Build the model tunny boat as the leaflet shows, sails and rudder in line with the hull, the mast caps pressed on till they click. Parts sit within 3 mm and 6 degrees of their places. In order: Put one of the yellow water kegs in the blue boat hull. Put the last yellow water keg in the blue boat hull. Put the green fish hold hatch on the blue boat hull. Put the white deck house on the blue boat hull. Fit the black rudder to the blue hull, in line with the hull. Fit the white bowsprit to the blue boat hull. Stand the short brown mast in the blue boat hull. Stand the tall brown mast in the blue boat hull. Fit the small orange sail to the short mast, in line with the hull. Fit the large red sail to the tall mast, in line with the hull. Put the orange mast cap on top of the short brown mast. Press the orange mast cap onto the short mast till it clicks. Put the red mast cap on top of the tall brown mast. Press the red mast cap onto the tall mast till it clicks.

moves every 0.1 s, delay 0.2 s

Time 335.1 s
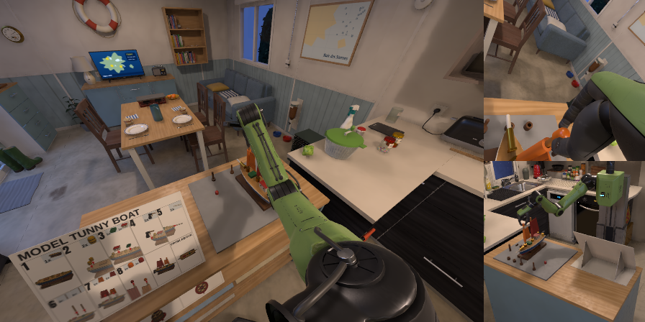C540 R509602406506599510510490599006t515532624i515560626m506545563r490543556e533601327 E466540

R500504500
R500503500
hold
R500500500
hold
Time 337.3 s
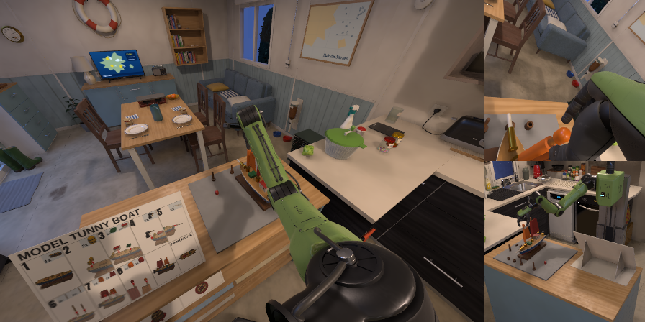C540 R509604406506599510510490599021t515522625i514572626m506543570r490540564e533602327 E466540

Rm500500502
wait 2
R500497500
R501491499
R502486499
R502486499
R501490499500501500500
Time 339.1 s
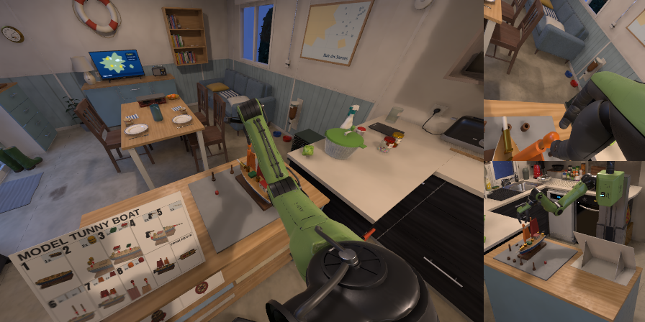C540 R509598406506599510510490599008t515529625i516561626m506543574r490540566e533599329 E466540

Rt500505500
hold
Rt500502499i500497499
Rt500508497i501491497m500500498r500500498
Rt500503499i500499499m499500500r500500501
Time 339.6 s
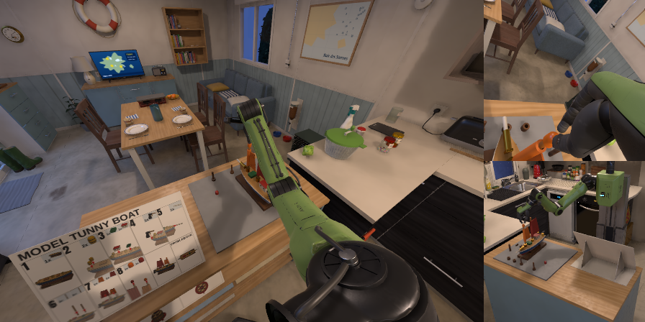C540 R509598406506599510510490599000t515536625i516556625m506543574r490540566e533599329 E466540

Rt501507498i501495498m500500499r500500499
Rt501513496i502490496m500500497r500500497
Rt502518493i503483493r500500497
Ri503485493m500500497r500500497
R500502501t500496502i499505502m500500504r500500503
R500504501
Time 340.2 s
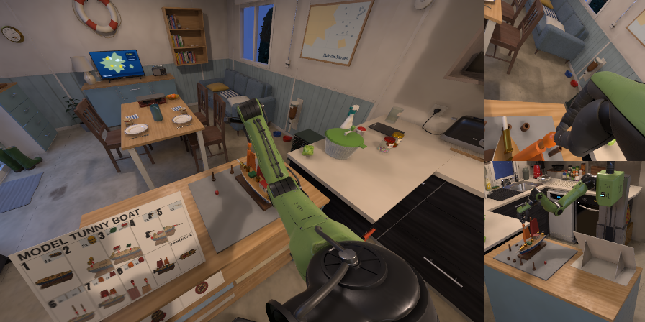C540 R509598406506599510510490599000t515542623i518551624m506543571r490540563e533599329 E466540

R500505500m500500502
R500504500m500500501
R499504500
R499505499
R499506499
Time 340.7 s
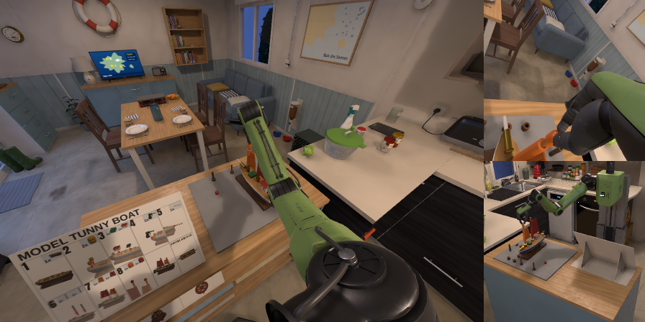C540 R509600406506599510511490599000t515538625i517556626m506543574r490540566e533599328 E466540

hold
Ri499499499
R500506501t500499499
hold
hold
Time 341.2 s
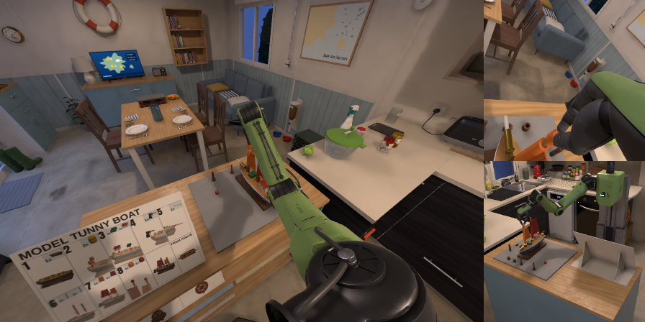C540 R509600406506599510511489599000t515538625i516556626m506543574r490540566e533600328 E466540

hold
Rt501506499i501494498m500500498r500500499
R500506501m500500497r500501498
R500507501t501506498i501494498
Rt501507498i501493498m500500497r500500497
Rt501508497i501492497m500500497r500500497
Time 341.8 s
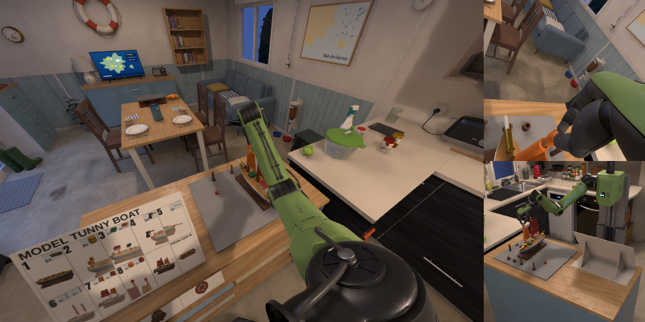C540 R509600406506599510510489599000t515538624i516555625m506543573r490540565e533600328 E466540

Rt501509498i501491497m500500497
Rt501510497i502490496m500500497r500501498
R500502501t501506498i501493497
R500494501t501496500i500503500m500500502r500500501
R500487502500499500500t500483501i499516501m500500505r500499505
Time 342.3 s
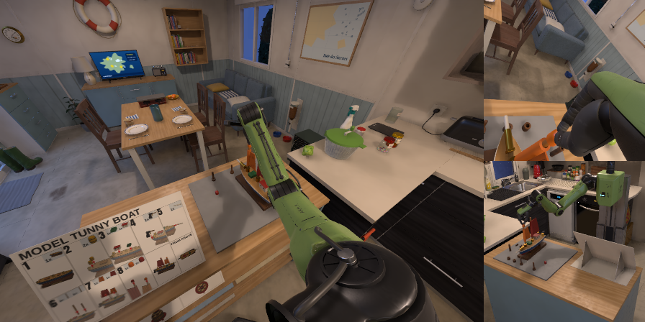C540 R509601406506599510511489599000t515541623i516555625m506544568r490541561e533600328 E466540

R500481501t500478501i499522501m500500505r500499505
R500483499i499517501m500499503r500499504
R500490499t500491500m500500502
hold
hold
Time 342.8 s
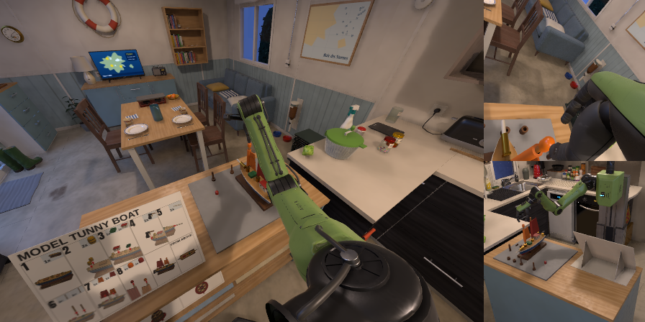C540 R509594406506599510510489599022t515522624i516573625m506543573r490540565e532597330 E466540

R500500500
R498502499500498499500
R494506498500495497500
R489513498501491496500
R483519498502487494500
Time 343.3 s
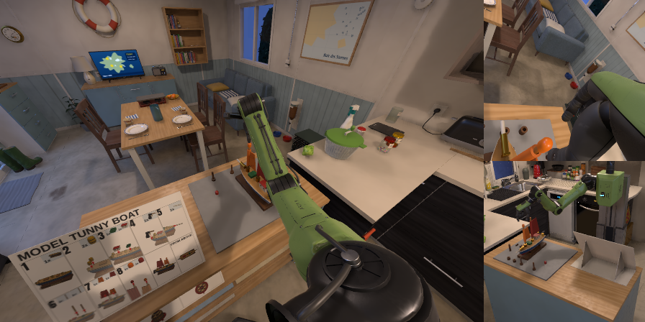C540 R509594406506599510509489599026t515519624i515575626m506543574r490540566e532597330 E466540

R479525498502484493500
R478526497502483492500
R478527495502483492500
R478529494502483492500
R478530493503483493500
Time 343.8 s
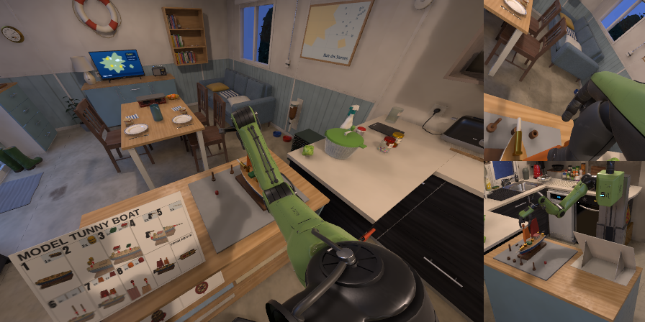C540 R501604405514598515485487598026t515519624i515575626m506543574r490540566e529604325 E466540

R477530493503483493500
R477529491503483493500
R476530489503483492500
R476531487503482492500
R477534486503483493500
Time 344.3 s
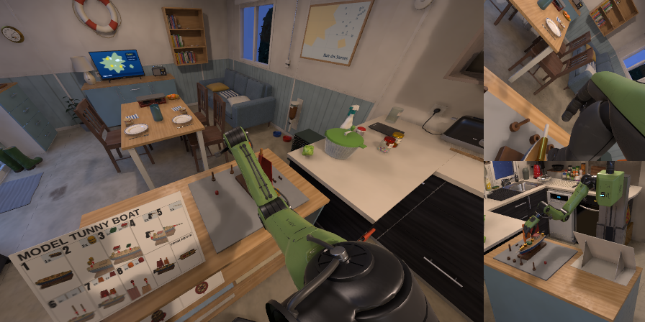C540 R490619402522594525454487588026t515519624i515575626m506543574r490540566e525613317 E466540

R477536484503483493500
R477536482504483493500
R478535479504482493500
R479536477504483493500
R480536475504483493500
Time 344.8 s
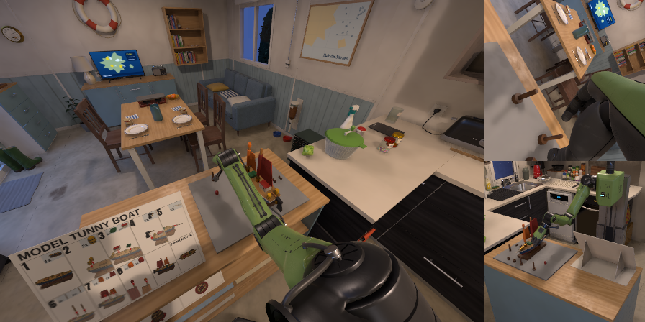C540 R479636395525589538428491568026t515519624i515575626m506543574r490540566e522622306 E466540

R480535473504484493500
R482529475504485494500
R485522480503489496500
R490514487502493498500
R495507494
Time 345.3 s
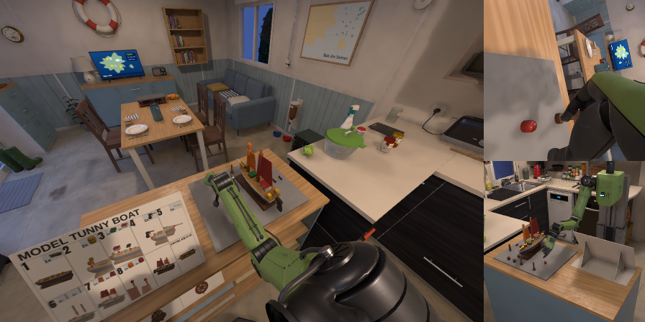C540 R469653383523583551410497544026t515519624i515575626m506543574r490540566e520630292 E466540

hold
hold
hold
R499506502
R499513505
R500517508
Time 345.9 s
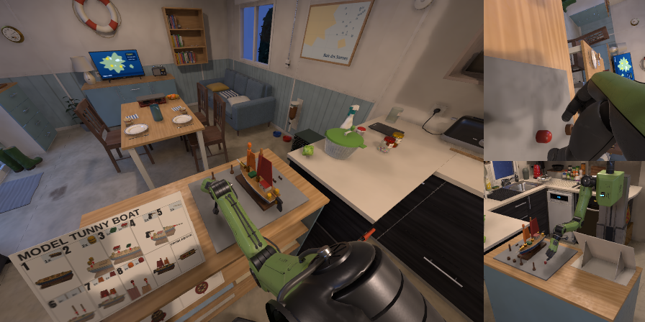C540 R467657380521581554408498538026t515519624i515575626m506543574r490540566e519632289 E466540

R501517510500501500500
R501514508
R501511506
R501506503
hold
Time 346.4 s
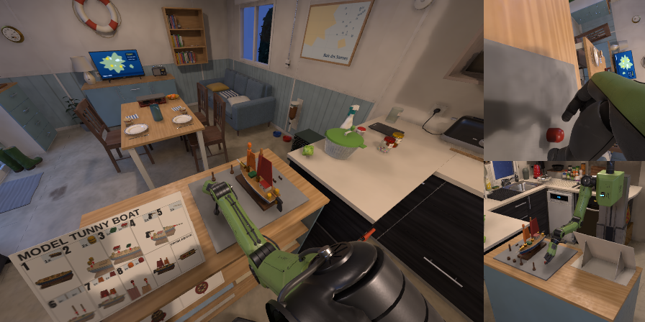C540 R467665384522581554408498539026t515519624i515575626m506543574r490540566e518631291 E466540

R500500500500500500500
Rt500504501i500495500
Rt500505501i500494500
Rt500505500i500494500
Rt500506500i500494500
Rt500506500i500494500
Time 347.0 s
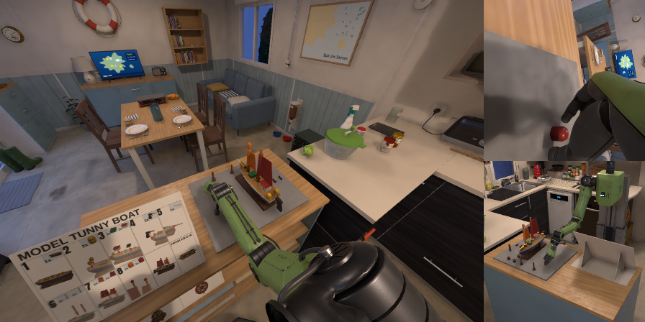C540 R467666385522581554408498540021t515521625i515571626m506543574r490540566e518631291 E466540

Ri500494500
Rt500505500i500494500
Rt500505500i501494500
Rt500506500i501493500
Rt500503499i500496499
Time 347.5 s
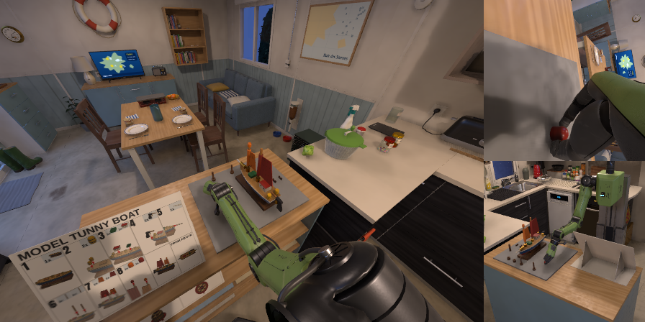C540 R467666385522581554408498540009t515529625i515563626m506543574r490540566e518631291 E466540

R500500500t501507497i501492497m500500498r500501498
Rt500510497i501490496m500500497r500500497
Rt501510497m500500497r500500497
Rt501511497m500500497r500500497
Rm500500497r500500497
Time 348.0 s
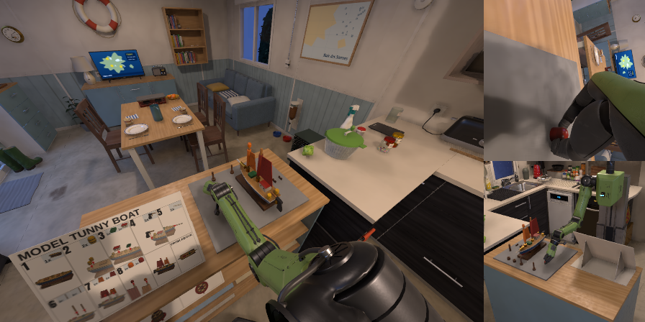C540 R467666385522581554408498540007t515530624i516560626m507544572r490541564e518631291 E466540

Rm500500497r500500497
hold
R500498500i502490497m500500497r500501497
R501492500
R502484501500501500500
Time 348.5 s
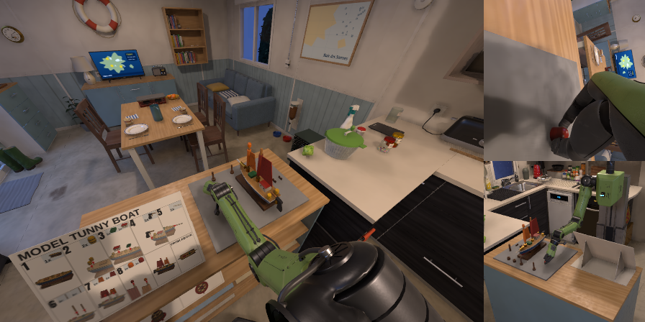C540 R467666385522581554408498540006t515531624i516560626m507544568r490540560e518631291 E466540

R507477502500503501500i501490497m500500497r500501498
R513472503499505501500
R521466503498507501500
R526459502499509502500t501510498m500501499r500501499
R529455500499510502500
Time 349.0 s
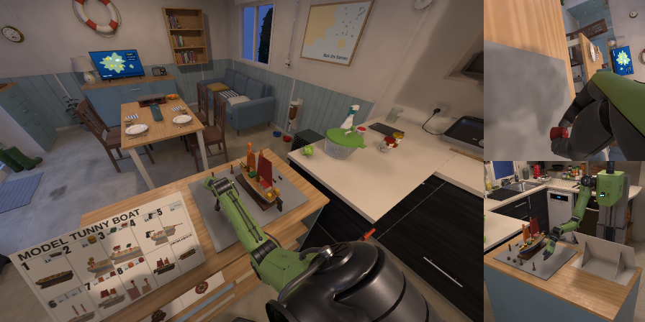C540 R470658385523582553410498543006t515531624i516560626m507544564r490542556e520630293 E466540

R530454499499511501500
R530453501500511501500
R529454502501510500500
R528456504501510499500
R528457506501510499500
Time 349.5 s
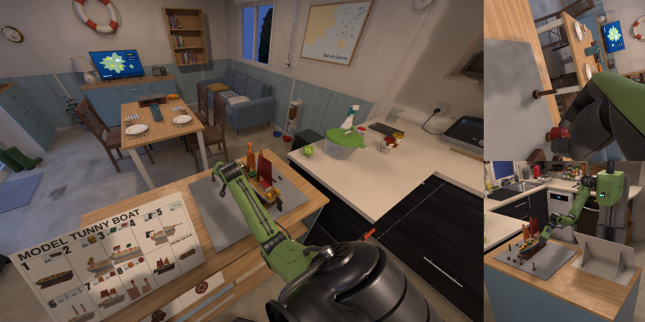C540 R484635385529583547419496558007t515531625i515560626m507545563r490543556e528628299 E466540

R528458506501510499500
R529457505502510499500
R530457503502511499500
R531459501501512500500
R533460500501513499500
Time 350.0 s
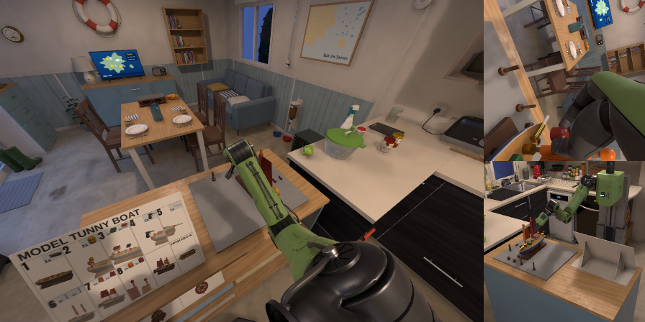C540 R498613387538582543430495571007t515531625i515560626m507545563r490543556e534620310 E466540

R534462500500513499500
R530469500500511499500
R523477500500509500500
R516487500500507500500
R511495500500505500500
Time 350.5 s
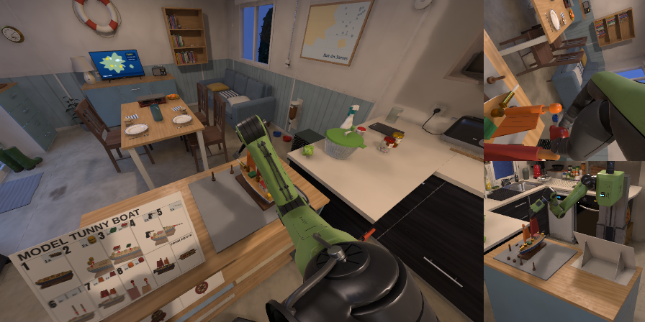C540 R514593387547581535447494584007t515531625i515560626m507545563r490543556e541609320 E466540

R506503500
R503508500
R501507500
hold
hold
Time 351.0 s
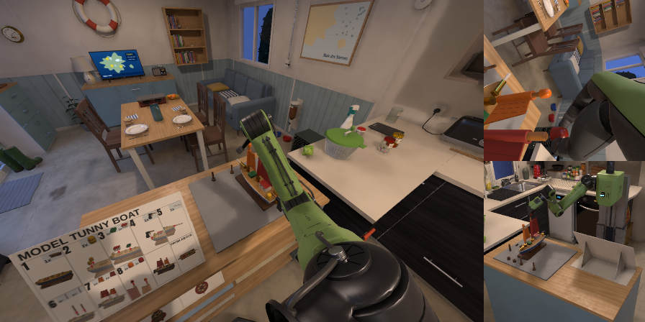C540 R519591387549581532453494588007t515531625i515560626m507545563r490543556e544607322 E466540

hold
R501502500500501500500
R502503500499501500500
R502503500
hold
hold
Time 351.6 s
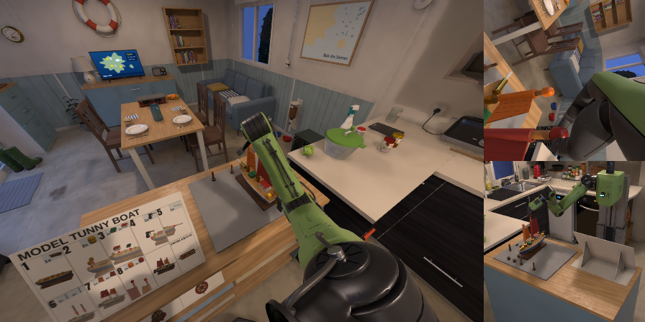C540 R520593387550581531454494589007t515531625i515560626m507545563r490543556e545608321 E466540

hold
R499500499
hold
R499501499
R499502500
R499503500
R500503500
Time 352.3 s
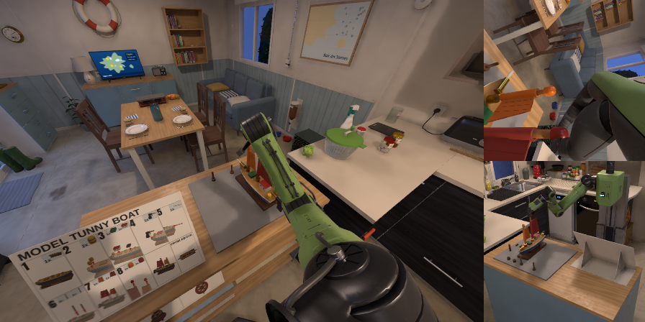C540 R520593387550581531454495589007t515531625i515560626m507545563r490543556e545608321 E466540

R500503500
R500504501
R500506500
R500506500
R500503499
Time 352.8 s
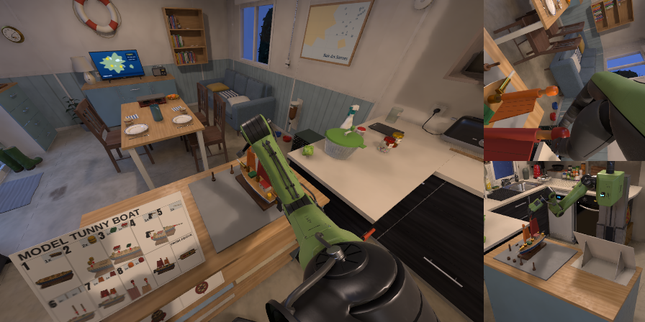C540 R520595387550581531454495589006t515531625i516560626m507545563r490543556e545609320 E466540

hold
hold
hold
Rt501507498i501493498
Rt500503499i500498499
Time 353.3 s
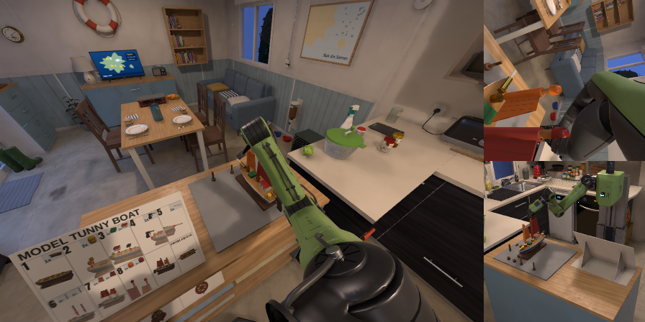C540 R520596387549581531454495589006t515531625i516560626m507545563r490543556e546610319 E466540

Rt500499500i500501500
R499500500t500498500i500502500
Rt500497500i500503500
Rt500496500i499504500
R500500500t500493500i499508500m500498503r500498504
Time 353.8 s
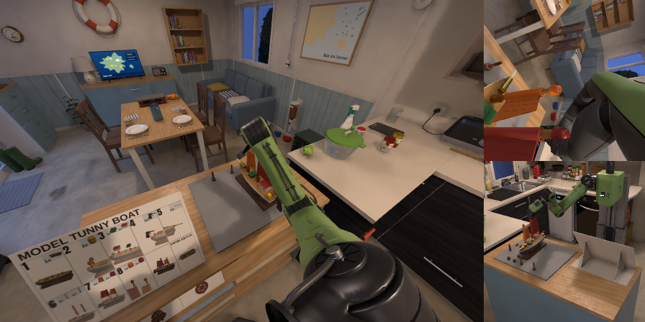C540 R520596387549581531454495588010t515529625i515562626m507545563r490543556e546610319 E466540

Rt500495500m500498505r500499505
Rm499499508r500500506
Rr500499506
Rm500500504
Rm500500502r500499503
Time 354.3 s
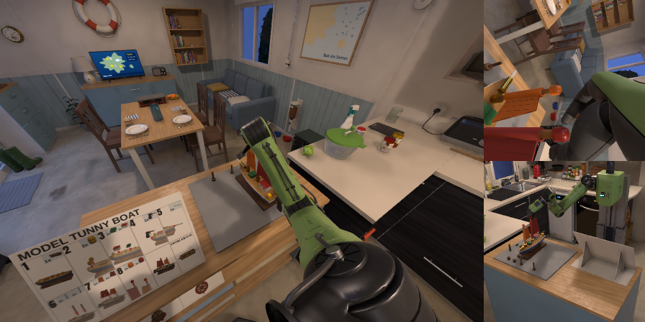C540 R520596387549581531454495588019t515523625i515571626m506543570r490542561e546610319 E466540

R500499500m500500502
R500493500r500500501
R500487499m500501502
R500485499
R500487499
R500492499
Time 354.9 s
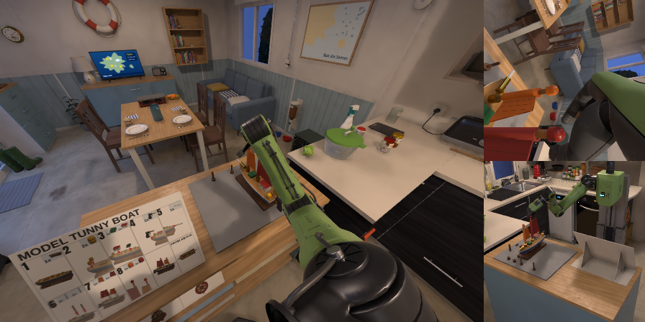C540 R520594387549581531454494589020t515523625i515571626m506543573r490540566e545608320 E466540

R501497499
hold
Rt500505500i500494500
Rt500506500i500493500
Rt500506500i500493500
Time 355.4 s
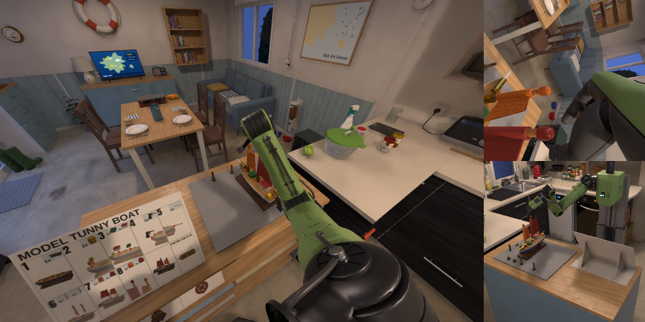C540 R520590386550581531454495589020t515523625i515571626m506544574r490540566e544607322 E466540

Rt500505500i501492500
Rt500505500i501493500
Rt500505500i501493500
Rt500505500
Rt500502499i500497499
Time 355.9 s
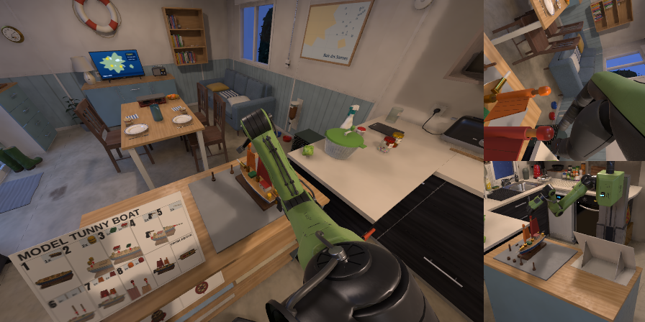C540 R520590387550581531454495589005t515532625i516559626m506544574r490540566e544607322 E466540

Rt501506498i501494497m500500499
Rt500503500i500500499m500500501
Ri500502501m500500501
hold
hold
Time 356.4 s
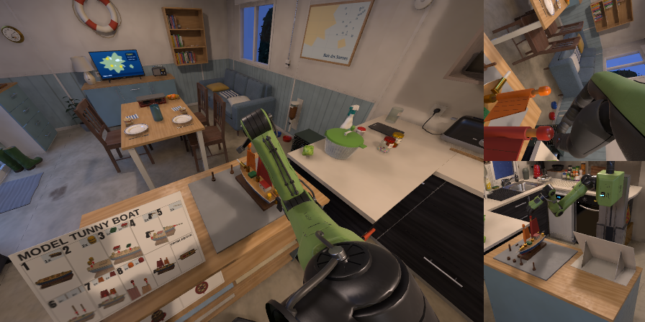C540 R520590387550581531454495589000t515538624i516554624m506544574r490540566e544607322 E466540

Rm500500499
R499502500
R499505500501500501500
R500506500
R501506500
R500505500
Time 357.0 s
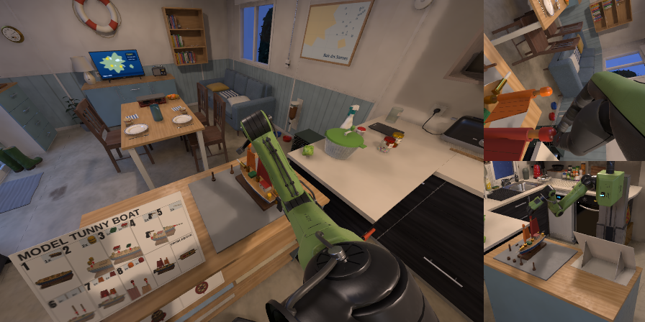C540 R520592387549581531454494589000t515538625i516556626m506544574r490540566e545607322 E466540

R500505500
R500507501500499500500
R500508501t501499500
hold
R500506501499500500500i500499499
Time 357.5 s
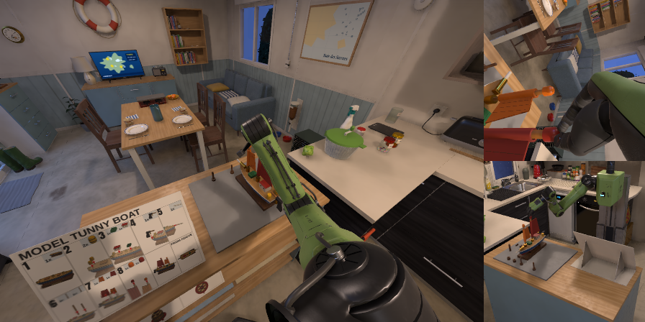C540 R520593387549581533454492588000t514538624i516556626m506544574r490540566e546609321 E466540

hold
hold
R500496502t502495500i499504500
R500487502t503484500i499514499
R499481501t502478500i499522499
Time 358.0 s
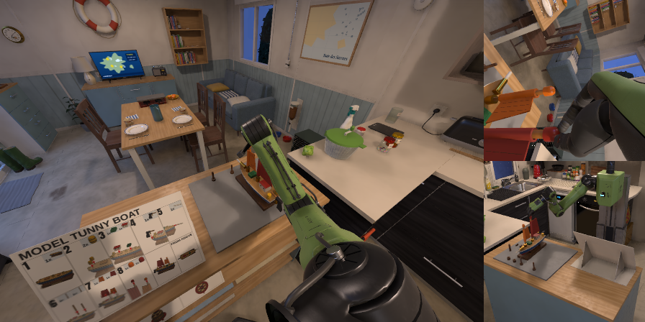C540 R520593387549581533454492588000t514538624i516556625m506544574r490540566e546609321 E466540

R499480499t500485500i500516500
R500487498t499494500i500507501
Ri500500501
Rt499501500
hold
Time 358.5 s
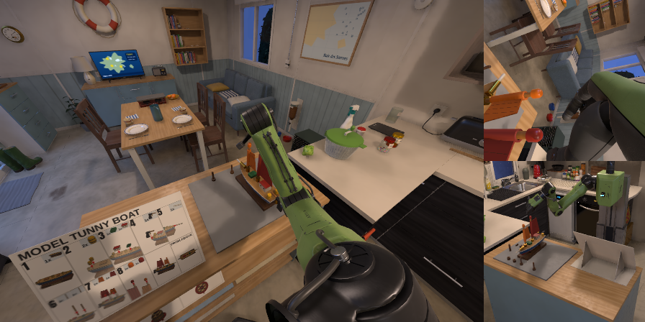C540 R520586387549581532454493588028t516518624i515576625m506544574r490540566e543605324 E466540

R500500500
hold
R499499499
hold
hold
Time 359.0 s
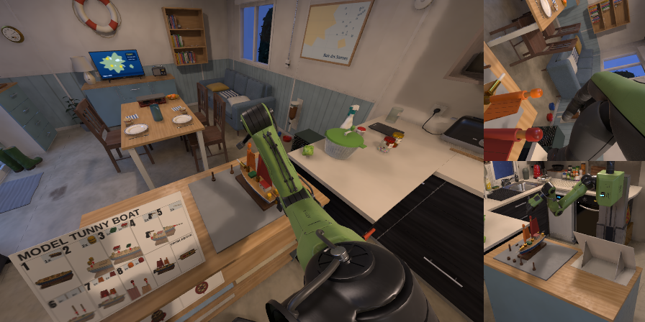C540 R520586387549581532454493588027t515518624i515576625m506544574r490540566e543605324 E466540

hold
R499494500503499500500t500491500i500508500
R498487501507498501500t500490500i500510500
R496477502512496501500
R494471502515494502500t500496500
R492466499517493502500
R491463497517493502500
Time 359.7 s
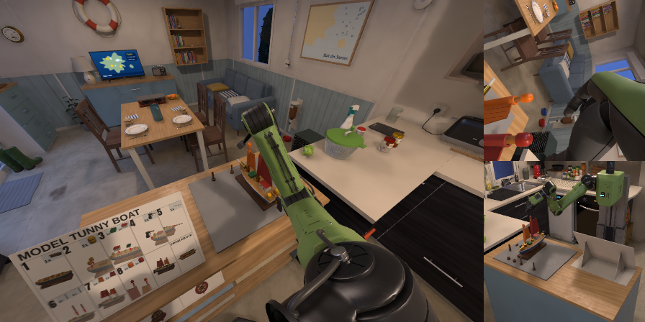C540 R519581387547578541451485586040t515510624i515585626m506544574r490540566e544604324 E466540

R492464495517493501500
R492467494515494501500
R494475494512495501500
R496483496509497501500
R498492498
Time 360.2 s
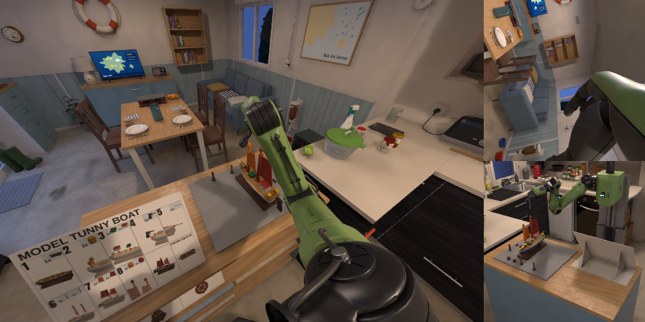C540 R515563387539563567442460571042t515508624i515585625m506544574r490540566e546602325 E466540

hold
hold
hold
hold
hold
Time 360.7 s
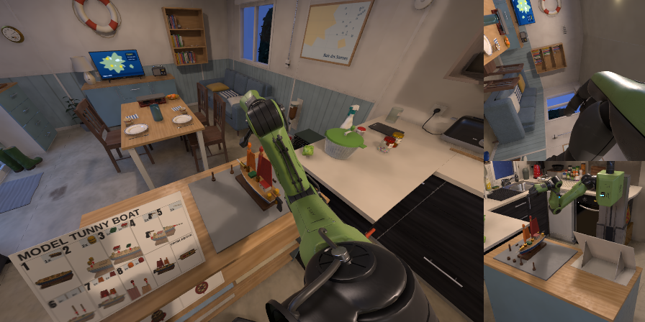C540 R514558386536558573441454566042t515508624i515585625m506544574r490540566e547602325 E466540

R500501500
hold
hold
hold
hold
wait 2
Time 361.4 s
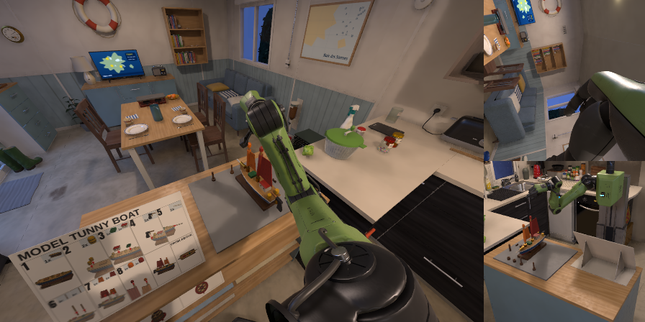C540 R514558386537558573441454566042t515508624i515585625m506544574r490540566e547602325 E466540

hold
hold
hold
hold
hold
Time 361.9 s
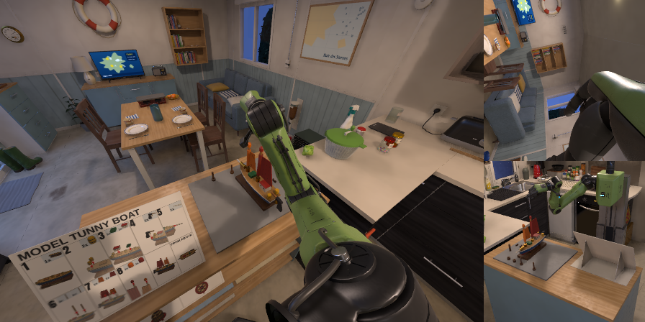C540 R514558386537558573441454566042t515508624i515585625m506544574r490540566e547602325 E466540

done
